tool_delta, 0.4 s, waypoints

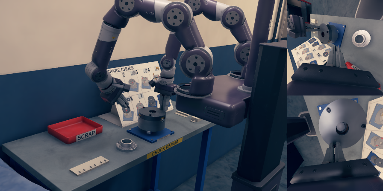R 132 490 1366, 0 100 1, -77 0 64, 9. L -50 426 1203, 47 71 53, -47 71 -53, 4. Base. Camera 616, 2 30 95, 100 -7 0

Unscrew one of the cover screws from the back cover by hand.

R499500501500500394492 L500500500500500500496 B501500500
